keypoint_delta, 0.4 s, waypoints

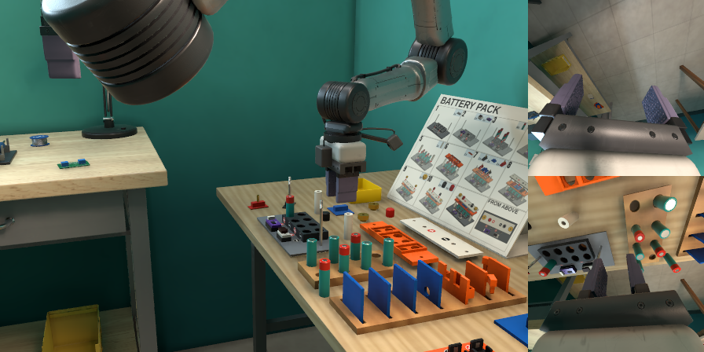R 143 306 987, 0 100 0, 30 0 -95, 33. L -229 45 714, 0 100 0, -23 0 -97, 94. Base. Camera 439, 0 26 96, 100 1 0

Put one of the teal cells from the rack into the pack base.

R523533459499501498499501498
